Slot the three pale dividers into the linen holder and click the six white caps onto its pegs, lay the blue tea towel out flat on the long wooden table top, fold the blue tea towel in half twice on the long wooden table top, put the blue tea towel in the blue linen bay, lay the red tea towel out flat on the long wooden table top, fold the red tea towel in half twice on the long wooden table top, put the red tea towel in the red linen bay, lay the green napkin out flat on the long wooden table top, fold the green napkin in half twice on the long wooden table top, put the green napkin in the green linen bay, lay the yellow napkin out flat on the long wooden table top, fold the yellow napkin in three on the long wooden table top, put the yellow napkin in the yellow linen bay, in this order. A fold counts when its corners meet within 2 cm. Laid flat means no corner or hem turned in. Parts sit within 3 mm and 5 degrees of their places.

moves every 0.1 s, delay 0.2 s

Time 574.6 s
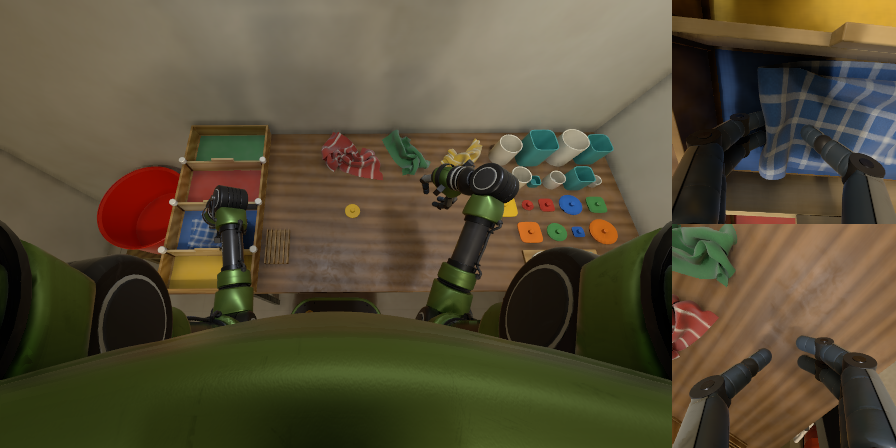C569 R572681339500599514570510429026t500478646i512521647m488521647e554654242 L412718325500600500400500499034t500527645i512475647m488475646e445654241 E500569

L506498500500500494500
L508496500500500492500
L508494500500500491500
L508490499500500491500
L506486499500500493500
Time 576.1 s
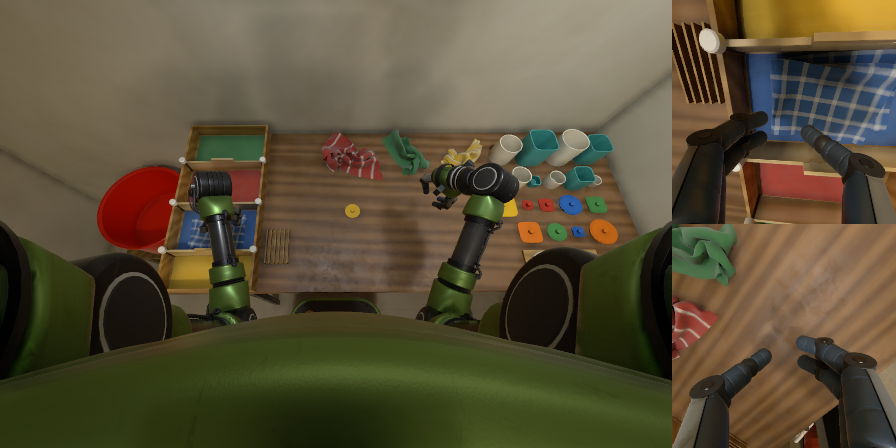C569 R572681339500599514570510429026t500478646i512521647m488521647e554654242 L413700327508600500401508510034t500527645i512475647m488475646e445654242 E500569

hold
hold
L499498500
hold
hold
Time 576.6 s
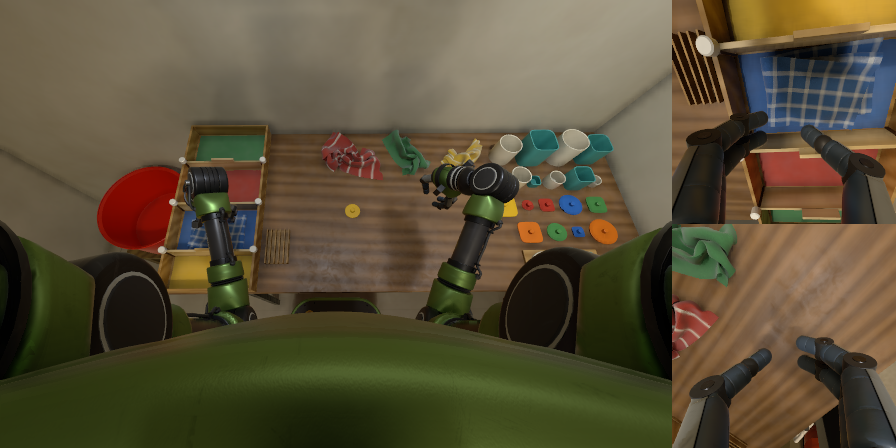C569 R572681339500599514570510429026t500478646i512521647m488521647e554654242 L411695329505600501402505517034t500527645i512475647m488475646e445654243 E500569

hold
L496501497498499499500
L491503496497497498500
L483507493494493497500
L475510491492490495500
L469513488490487494500
L464515487488486493500
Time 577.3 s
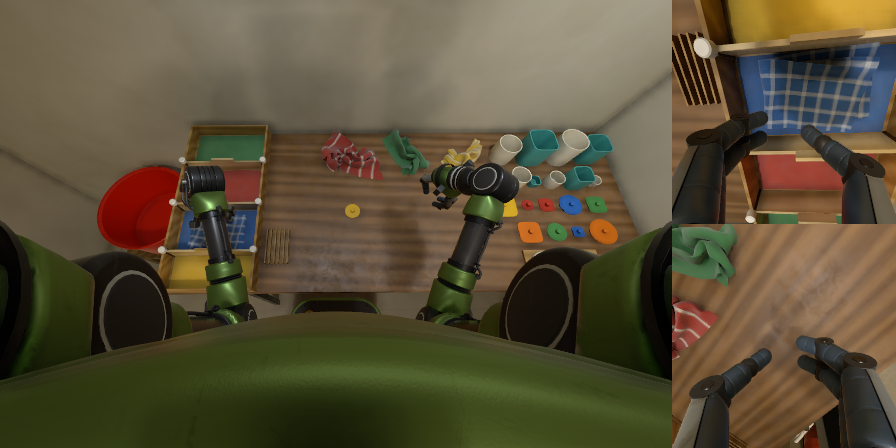C569 R572681339500599514570510429026t500478646i512521647m488521647e554654242 L408696328507600498401507514034t500527645i512475647m488475646e444654245 E500569

L463517486487485492500
L463518486488486493500
L466521486490487494500
L469525488492490495500
L475528490
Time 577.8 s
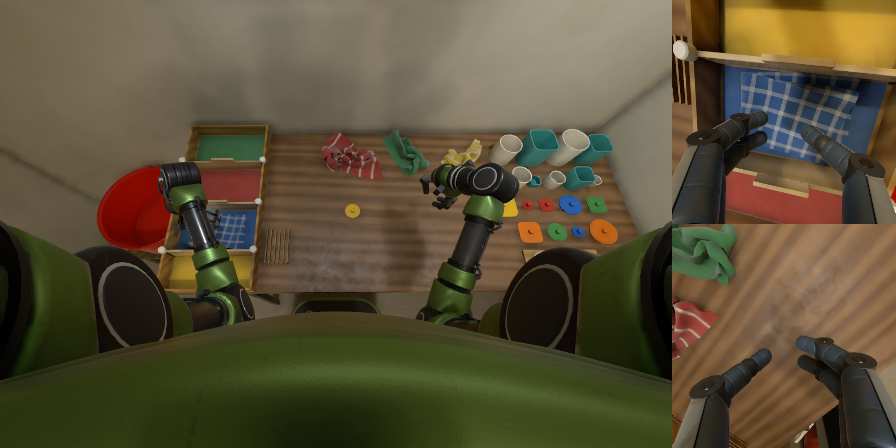C569 R572681339500599514570510429026t500478646i512521647m488521647e554654242 L396702323518597485402517494034t500527645i512475647m488475646e439653255 E500569

L480528493497497499500
L486525495
L491520497
L495514498
L497510499
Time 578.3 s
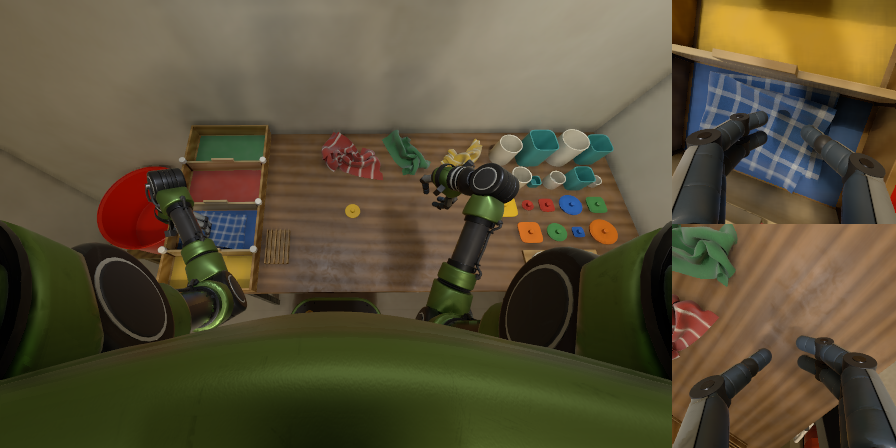C569 R569680342501599514570510429026t500478646i512521647m488521647e551653245 L384711324524595480403521484034t500527645i512475647m488475646e432651265 E500569

L499506499
L499504499
hold
hold
hold
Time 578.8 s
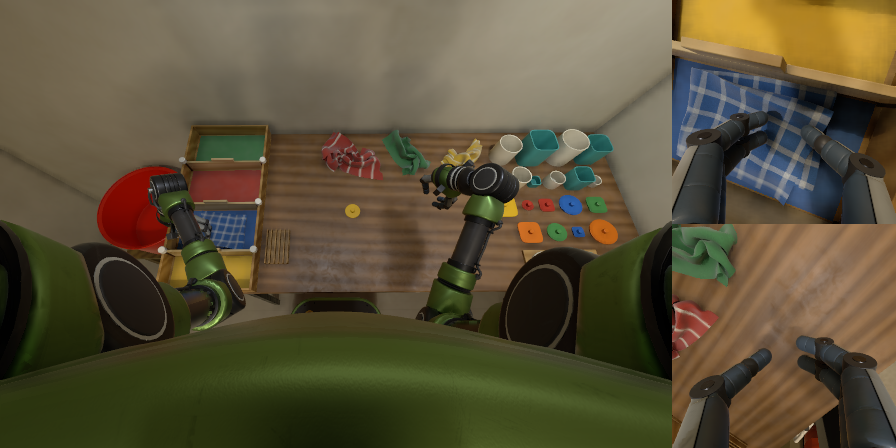C569 R569680342501599514570510429026t500478646i512521647m488521647e551653245 L382716324523595479403520484034t500527645i512475647m488475646e431651265 E500569

hold
L501500498
L501500496
L501500494
L500499493
L500499492
L500499492
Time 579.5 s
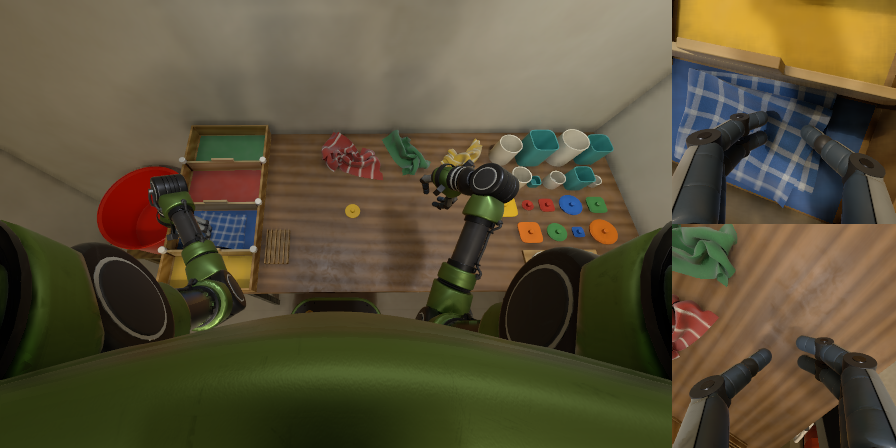C569 R569680342501599514570510429026t500478646i512521647m488521647e551653245 L382716323523595480403520484034t500527645i512475647m488475646e431651265 E500569

L500500492
L500500493
L500499494
L500499495
L500499496
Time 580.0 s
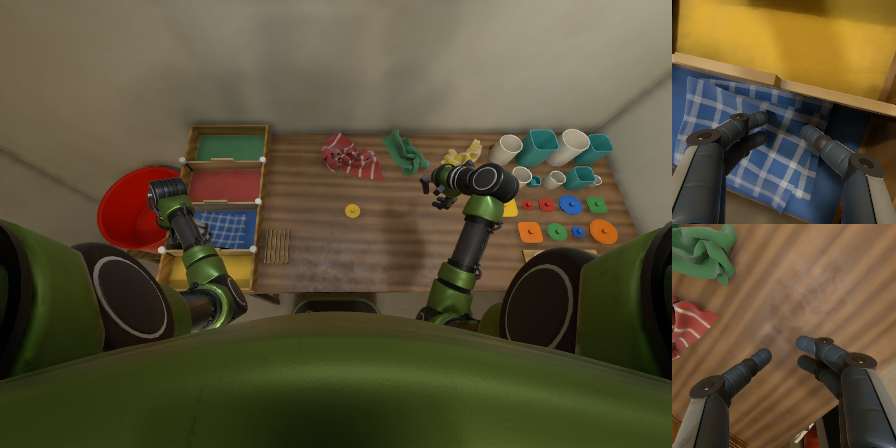C569 R572681339500599514570510429026t500478646i512521647m488521647e554654242 L384717316523595480403520484034t500527645i512475647m488475646e435652258 E500569

hold
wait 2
L500500498
L500501498
L500502497
L500502496
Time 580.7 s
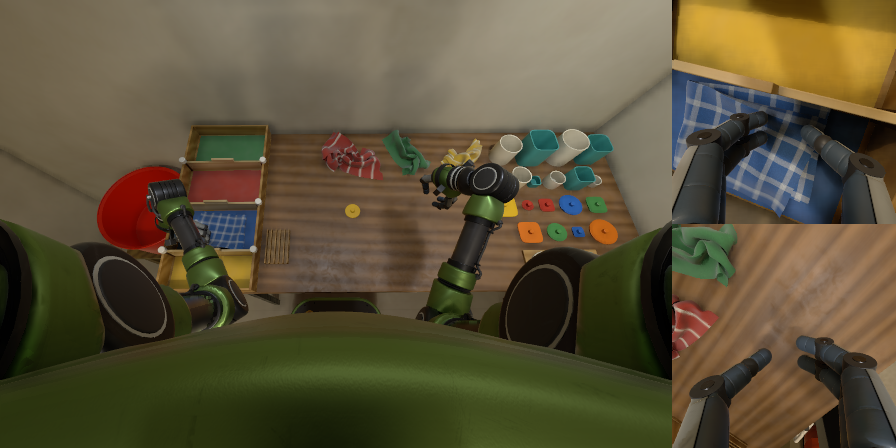C569 R569680342501599514570510429026t500478646i512521647m488521647e551653246 L382716320523595480403520485034t500527645i512475647m488475646e433652262 E500569

L500501495
L500500494
L500499494
L500499494
L500499495
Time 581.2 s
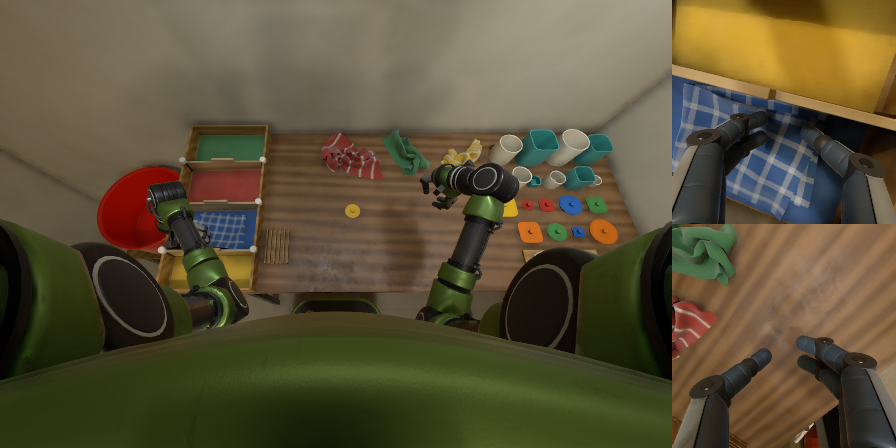C569 R569680342501599514570510429026t500478646i512521647m488521647e551653246 L382717318523595480403520484034t500527645i512475647m488475646e433652261 E500569

L500499496
L500499497
hold
hold
hold
